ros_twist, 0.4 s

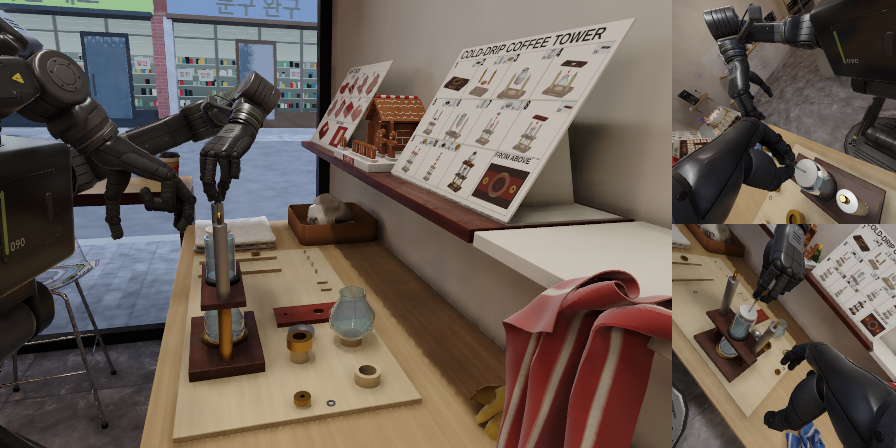R 362 -131 1092, 0 0 -100, 82 57 0, 73, tips 15 3 124, 24 91 125, 6 91 125, -10 41 65, -22 39 59. L 412 61 1099, -8 -6 -100, 34 94 -8, 2, tips 15 -36 124, 24 -52 125, 6 -55 125, -10 -43 56, -22 -41 51. Base. Camera 642 -770 1281, 0 96 -27, 100 1 2

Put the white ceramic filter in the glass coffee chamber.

right_twist: {linear: {x: 0.000, y: 0.000, z: 0.000}, angular: {x: 0.00, y: 0.00, z: 0.00}}
right_gripper: {position: 0.073}
right_thumb: {thumb_x: 0.000, thumb_y: 0.000, thumb_z: 0.000}
right_index: {index_x: 0.000, index_y: 0.000, index_z: 0.000}
right_middle: {middle_x: 0.000, middle_y: 0.000, middle_z: 0.000}
right_ring: {ring_x: 0.000, ring_y: 0.000, ring_z: 0.000}
right_little: {little_x: 0.000, little_y: 0.000, little_z: 0.000}
left_twist: {linear: {x: 0.001, y: 0.004, z: -0.061}, angular: {x: -0.04, y: -0.04, z: 0.00}}
left_gripper: {position: 0.000}
left_thumb: {thumb_x: 0.000, thumb_y: 0.000, thumb_z: 0.000}
left_index: {index_x: 0.000, index_y: 0.000, index_z: 0.000}
left_middle: {middle_x: 0.000, middle_y: 0.000, middle_z: 0.000}
left_ring: {ring_x: 0.000, ring_y: 0.000, ring_z: 0.000}
left_little: {little_x: 0.000, little_y: 0.000, little_z: 0.000}
cmd_vel: {linear: {x: 0.000, y: 0.000}, angular: {z: 0.000}}
